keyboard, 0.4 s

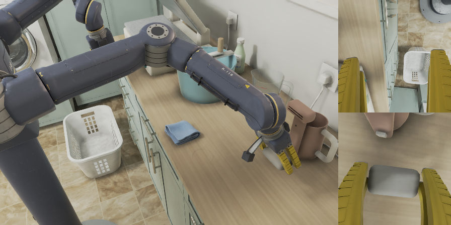R 291 666 582, 37 91 17, 43 -1 -90, 87. L -275 550 998, 13 99 7, -89 15 -44, 108. Camera 740, -5 63 78, 100 7 0

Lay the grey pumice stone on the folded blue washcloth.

R> a29 r4 w17 i1 q8 x9
